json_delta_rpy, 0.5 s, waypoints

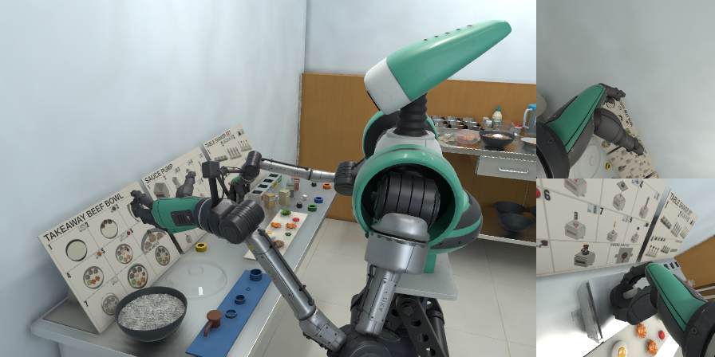R 551 -448 126, 2 1 -100, 61 -79 0, 46, tips 16 15 124, 25 75 125, 7 77 126, -10 43 56, -22 42 51. L 479 248 471, 56 -83 10, -81 -51 28, 96, tips 15 12 123, 21 -106 124, 4 -106 125, -13 -107 122, -28 -104 102. Base. Camera 83 987 797, 22 -91 -35, -97 -24 1

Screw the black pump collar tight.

{"right": {"position": {"x": -1.7, "y": -0.1, "z": 0.6}, "rotation": {"roll": -0.2, "pitch": 0.0, "yaw": -16.9}, "grip": 0.33, "thumb": {"thumb_x": 0.2, "thumb_y": 18.2, "thumb_z": -3.0}, "index": {"index_x": -1.4, "index_y": -9.5, "index_z": -1.8}, "middle": {"middle_x": -0.2, "middle_y": -11.9, "middle_z": -3.1}, "ring": {"ring_x": -0.1, "ring_y": 0.3, "ring_z": -0.2}, "little": {"little_x": 0.7, "little_y": -0.6, "little_z": 0.5}}, "left": {"position": {"x": -0.8, "y": 0.1, "z": 0.3}}, "base": {"forward": -0.1, "left": 0.0, "turn_left": 0.0}}
